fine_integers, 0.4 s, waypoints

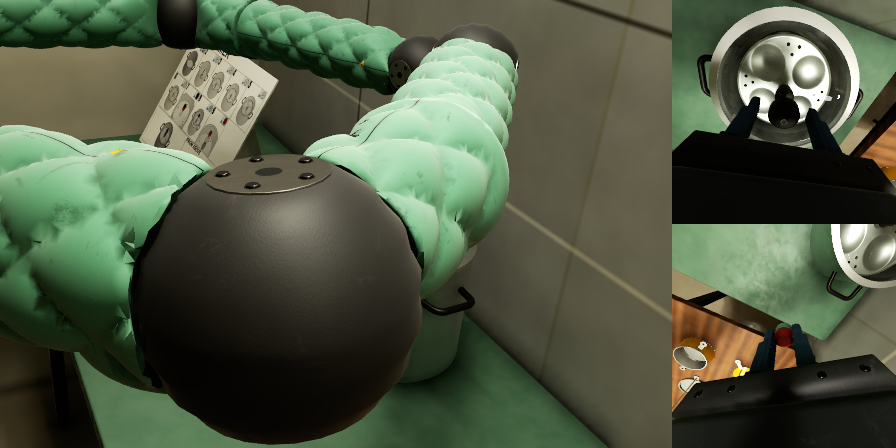R 680 -390 1068, 0 0 -100, 78 62 0, 24. L 775 -176 996, 0 0 -100, 0 -100 0, 64. Base. Camera 190 -975 1485, 46 76 -46, 88 -48 7
67961,-38986,106817,-13682,-28257,-27,2351,77538,-17562,99635,31404,62,-43,6397,0,0,0

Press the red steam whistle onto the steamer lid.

67981,-38972,106815,-13686,-28265,-17,45,77535,-17552,100402,31400,60,-37,6397,0,5,0
